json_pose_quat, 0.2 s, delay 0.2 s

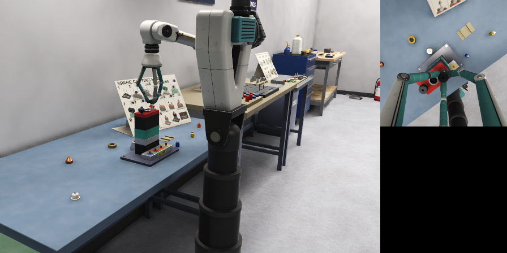R 435 -228 233, 0 0 -100, -94 -34 0, 18, tips 0 -16 199, 13 7 199, -14 7 199. Base. Camera -382 926 548, 46 -84 -29, -87 -49 3
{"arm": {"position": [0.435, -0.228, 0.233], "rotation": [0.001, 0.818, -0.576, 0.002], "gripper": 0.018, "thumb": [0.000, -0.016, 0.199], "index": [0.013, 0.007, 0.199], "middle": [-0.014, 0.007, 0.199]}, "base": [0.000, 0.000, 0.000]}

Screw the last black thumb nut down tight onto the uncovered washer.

{"arm": {"position": [0.436, -0.230, 0.223], "gripper": 0.004, "thumb": [0.000, -0.003, 0.195], "index": [-0.003, -0.005, 0.192], "middle": [0.002, -0.003, 0.193]}}
